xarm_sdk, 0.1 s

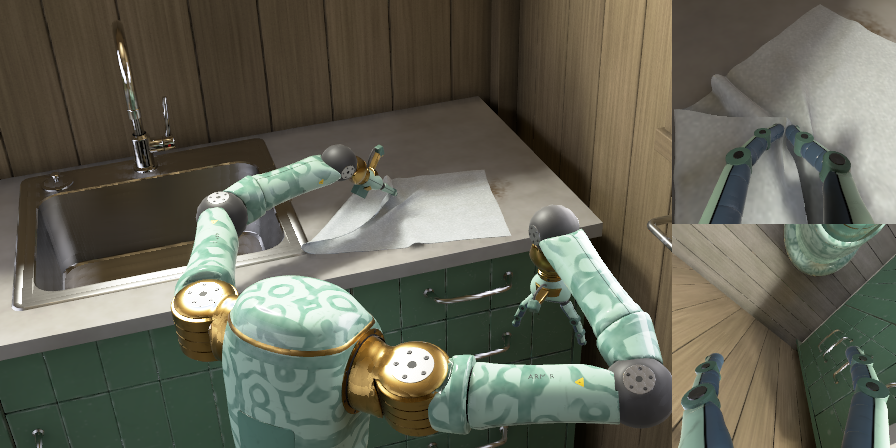R 302 -257 986, 0 0 -100, 0 100 0, 83, tips 0 -50 96, 0 49 97. L 643 184 939, 71 -21 -67, -29 -96 0, 0, tips 0 6 98, 0 -4 99. Camera -764 -604 1856, 71 47 -52, 51 -86 -7
right.set_servo_cartesian([302.3, -257.4, 986.5, -179.9, -0.1, 180.0])
right.set_gripper_position(850)
right.move_thumb(0.0, -49.5, 96.4)
right.move_index(0.0, 49.0, 96.9)
left.set_servo_cartesian([643.3, 184.1, 938.6, -179.7, -47.8, -16.8])
left.set_gripper_position(0)
left.move_thumb(0.0, 6.0, 98.1)
left.move_index(0.0, -4.2, 99.1)

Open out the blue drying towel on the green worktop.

right.set_servo_cartesian([302.4, -257.5, 986.4, -180.0, -0.1, 180.0])
left.set_servo_cartesian([642.9, 186.4, 943.8, -179.7, -47.8, -16.8])
left.set_gripper_position(1)
left.move_thumb(0.0, -10.8, 89.4)
left.move_index(0.0, 19.4, 85.2)
